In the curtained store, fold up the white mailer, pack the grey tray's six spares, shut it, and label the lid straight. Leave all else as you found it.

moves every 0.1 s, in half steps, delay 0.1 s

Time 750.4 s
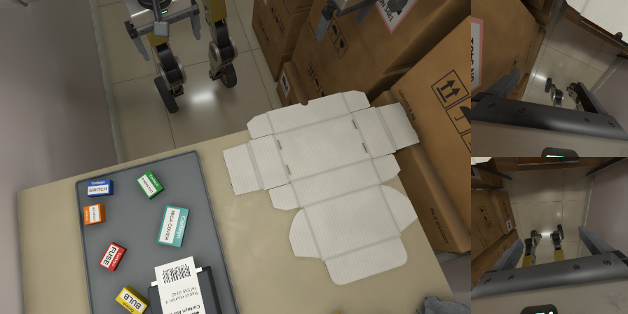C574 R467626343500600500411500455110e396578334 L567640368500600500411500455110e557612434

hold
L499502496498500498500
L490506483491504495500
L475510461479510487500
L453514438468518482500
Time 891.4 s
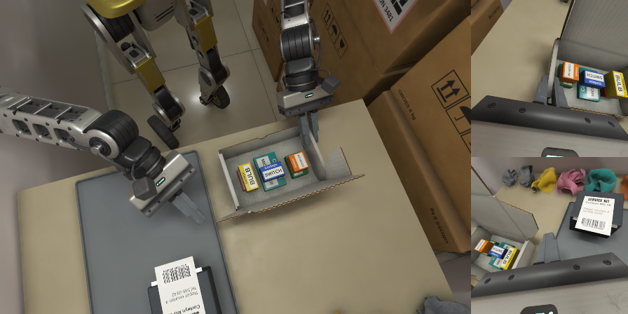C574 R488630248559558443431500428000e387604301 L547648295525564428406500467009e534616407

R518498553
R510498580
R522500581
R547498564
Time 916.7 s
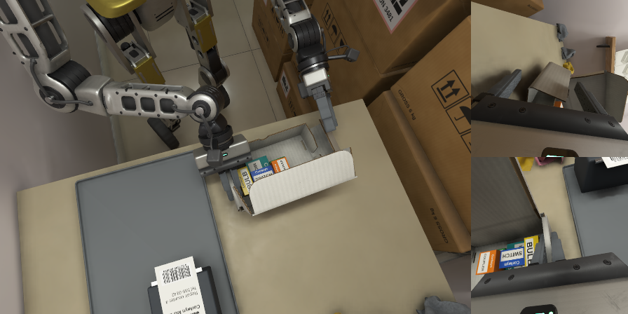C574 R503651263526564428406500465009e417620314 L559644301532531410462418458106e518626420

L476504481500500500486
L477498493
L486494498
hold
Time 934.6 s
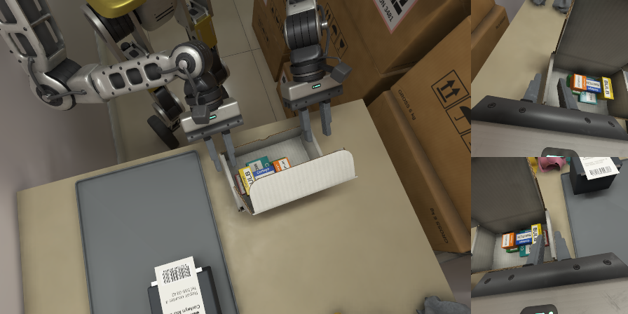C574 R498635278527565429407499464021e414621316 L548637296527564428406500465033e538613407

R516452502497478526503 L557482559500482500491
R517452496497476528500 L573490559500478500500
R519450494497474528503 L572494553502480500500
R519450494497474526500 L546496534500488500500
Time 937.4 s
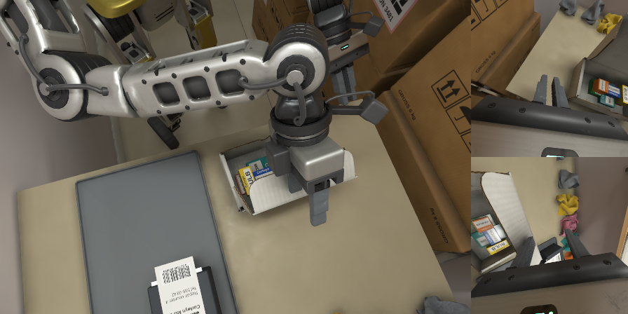C574 R529602254521578442527438426060e449582292 L564631313539564434414500450011e543612420

R483528538516500504500
R480534550517500506500e490514501
R482538552517500508500e492516503
R482542550515500506500
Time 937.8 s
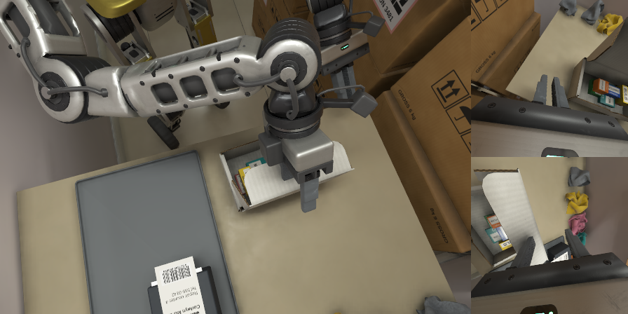C574 R527606261519584449528445421060e448584292 L564631313539564434414500450011e543612420

R482544548513500506495
R483546544511500505500
R485546540510500503477
R486540535
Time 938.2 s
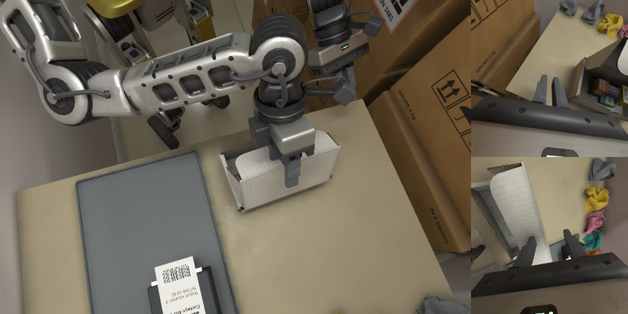C574 R523614271516589457530454416054e446589293 L564631313539564434414500450011e543612420

R488532529
R491530527496500500500
R488538531494500499500
R488548533494498501500
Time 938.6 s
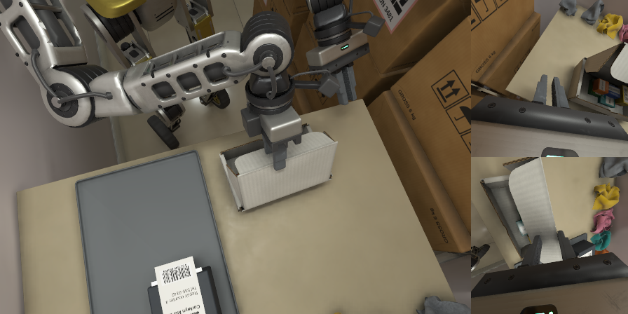C574 R521620277517589457530454416033e443594295 L564631313539564434414500450011e543612420

R491552527494500499500
R491554521488500497505
R491556521486500498500
R492556517494498501494
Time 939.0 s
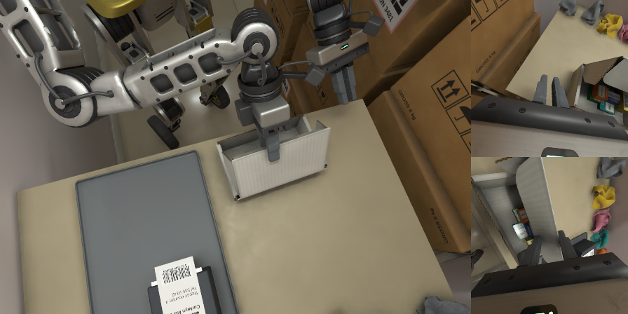C574 R519624282520584449527445421040e440598297 L564631313539564434414500450011e543612420

R492552515503498504500
hold
hold
hold
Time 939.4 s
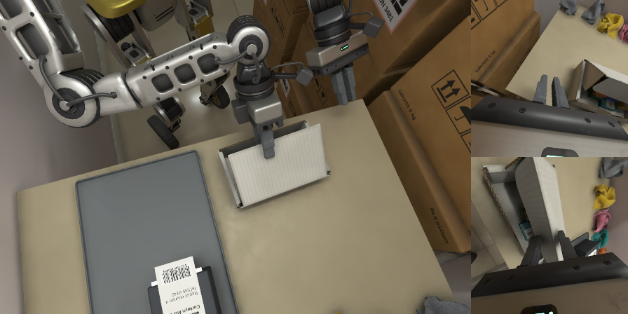C574 R518631285520581446528442423035e438602298 L564632313539564434414500450011e543612420

hold
hold
R497512508494500499500
R494520515490500497500
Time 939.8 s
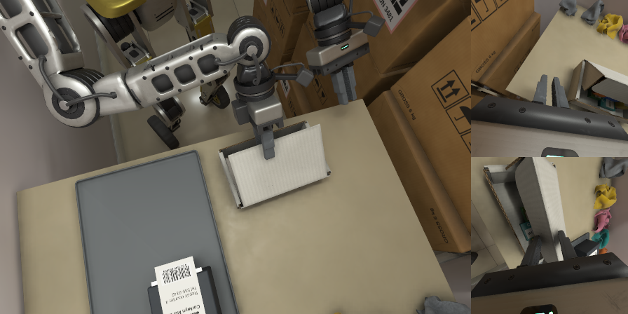C574 R518631285520582446528442423035e438601298 L564631313539564434414500450011e543612420

R494524519490500497500
R494522517492500497494
R496524516498500498500
R496522514506500501500
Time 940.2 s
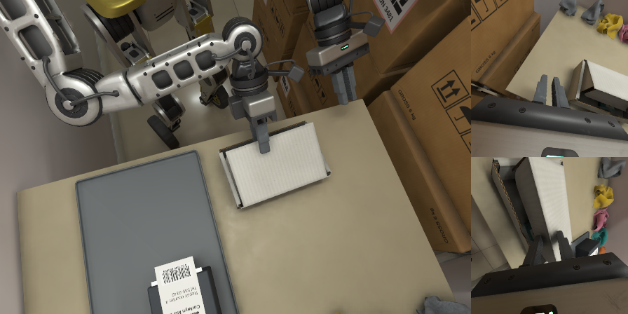C574 R517636288522578441527437427029e437604300 L564631313539564434414500450011e543612420

R497514510513500506500
R498504504519500508504
R500500502521500509500
R500500504521500507519
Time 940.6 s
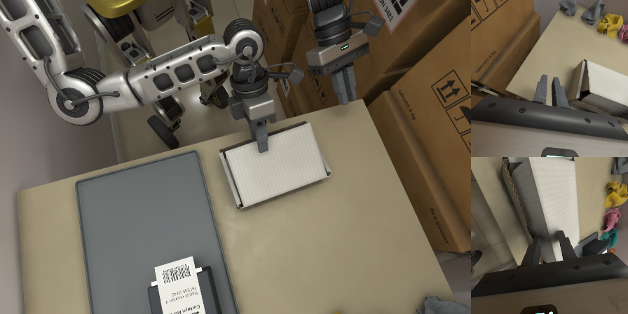C574 R516638290518584449529446421033e437605301 L564631313539564434414500450011e543612420

R497502512519500506500
R492506517515500506520
R491510521513500506500
R493512521512500503500
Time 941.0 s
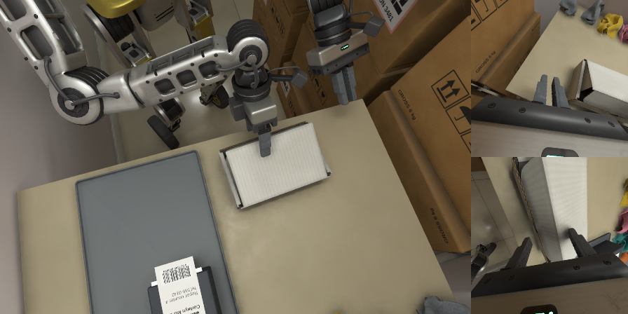C574 R515639293514591460531458415073e438605301 L564631313539564434414500450011e543612420

R496524516500500500500
R497536510488500497500
R498542504485500494500
R498540502485500494500
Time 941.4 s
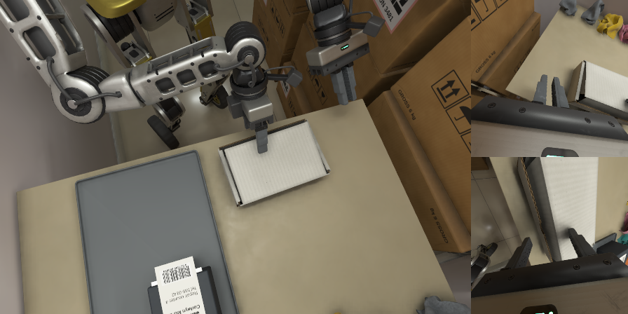C574 R514644296515590458531455416073e437607302 L564631313539564434414500450011e543612420

R498526500490500497500
hold
hold
hold
R495484507
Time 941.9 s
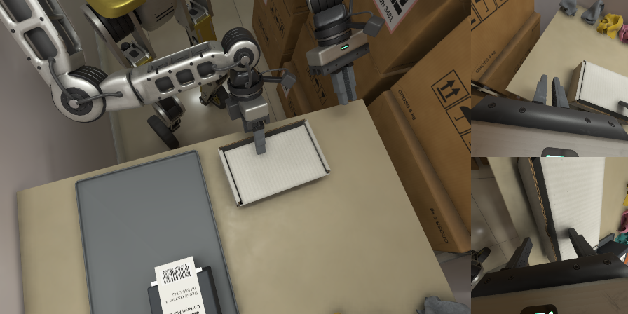C574 R514648296517587453530450419073e435609304 L564631313539564434414500450011e543612420

R486466516
R470456518
R450460516
R438464513
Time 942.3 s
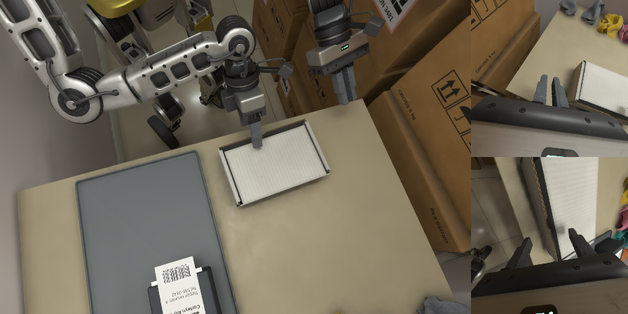C574 R510643298517587453530450419073e433609303 L564631313539564434414500450011e543612420

R438466511
R461480507
R486494502
hold
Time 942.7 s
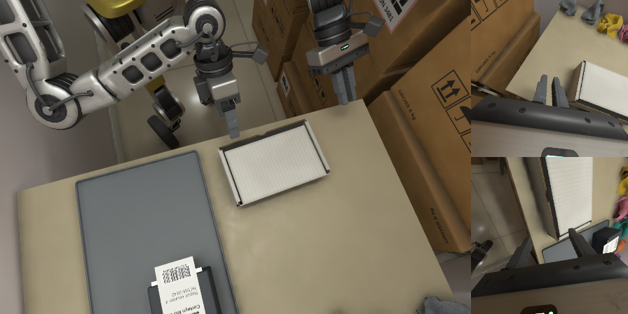C574 R499636301518587453530450419073e425609300 L564631313539564434414500450011e543612420

hold
R490496497485498494491
R481494492469498488483
R473494491463496485500
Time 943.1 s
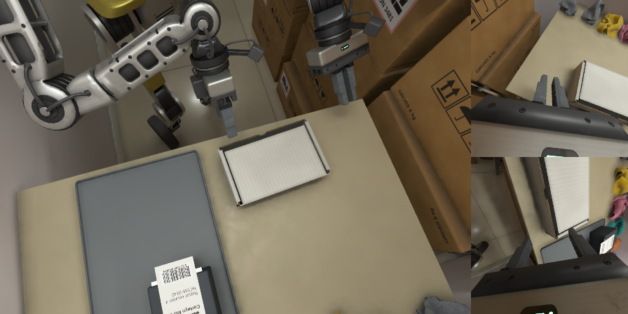C574 R497635300520582447529443423059e424609300 L564631313539564434414500450011e543612420

R473496493466496484491
R473494493466496484500e465494492
R473492491463496485492
R475492489463496485500
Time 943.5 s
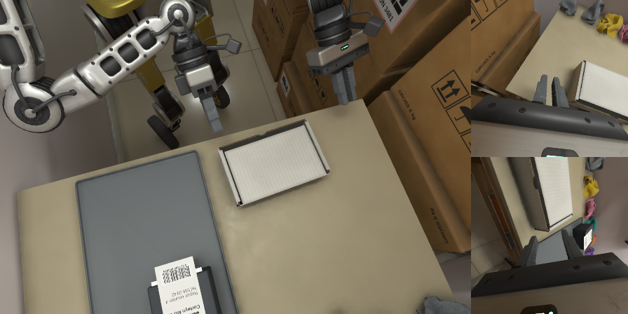C574 R491634298531563428523422441038e416608299 L564631313539564434414500450011e543612420

R478494485465498486493
R475496477467498486500
R470498464469498488500
R470504436475498491500
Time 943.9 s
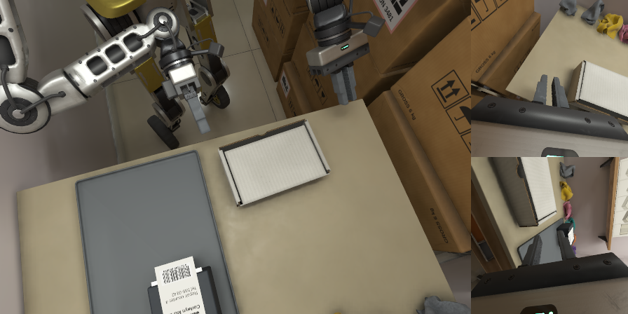C574 R486633294538539416515408464032e409607298 L564631313539564434414500450011e543612420

R469508410481498492497e443456473
R468512395483498492500
R471518394483498492500
R471518394483498494500
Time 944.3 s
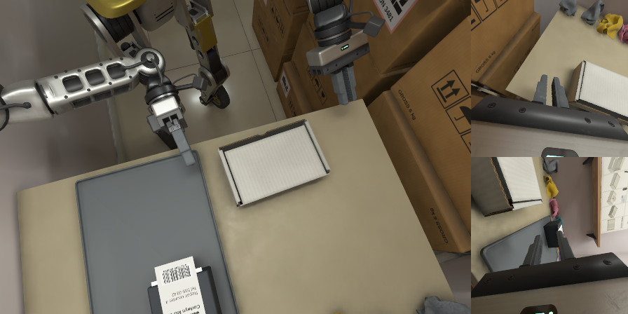C574 R479635275541524412509403478029e397600293 L564631313539564434414500450011e543612420

R471516394483498494497
R471514394485498494500
R470514398485498492500e491480491
R472514398483498492500
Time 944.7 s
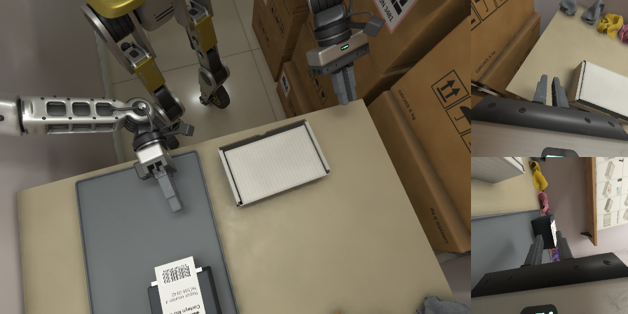C574 R473638252543510410504401491026e390594291 L564631313539564434414500450011e543612420

R478512403485498494500
R485508438490500497500
R494502479498500500503
R500500502500500500500
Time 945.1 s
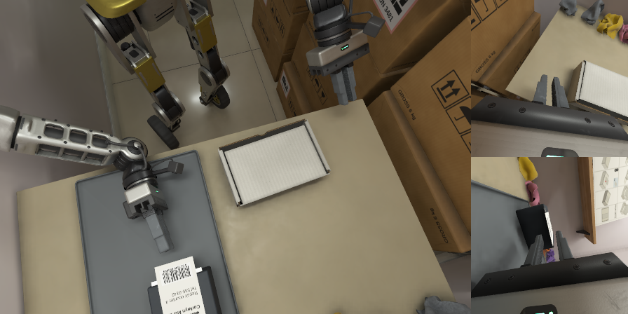C574 R469641235544500410500400500026e391593290 L564631313539564434414500450011e543612420

hold
R502502502500500500495
hold
hold
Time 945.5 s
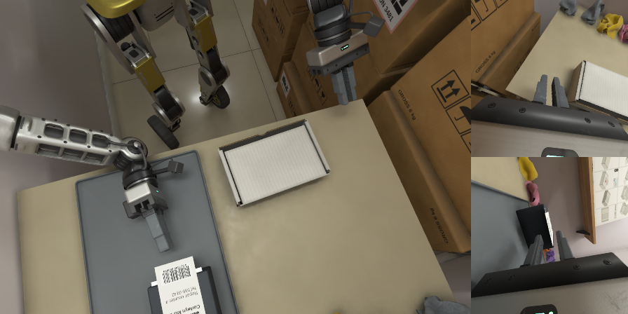C574 R469640235544500410500400500024e391593290 L564631313539564434414500450011e543612420

R500500500
hold
R502500496
R511498479
R521496462
R519496458
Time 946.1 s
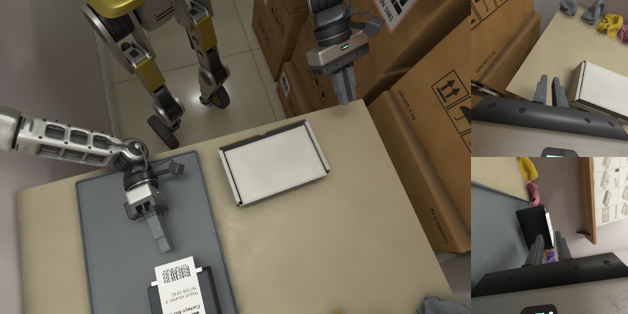C574 R470640234544500410500400500024e392593290 L564631313539564434414500450011e543612420

R515500463
R509500479
hold
hold
